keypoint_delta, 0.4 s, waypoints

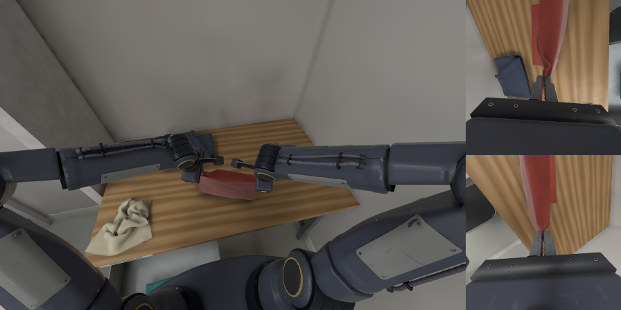R 102 522 355, 5 91 41, 13 -41 90, 4. L -119 520 388, 5 91 41, -12 41 -90, 4. Base. Head -12 48. Camera 1602, 0 74 67, 100 0 0

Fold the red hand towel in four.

R499543490493511454495517466 L499543490494509463494519457 B500500500 E500501
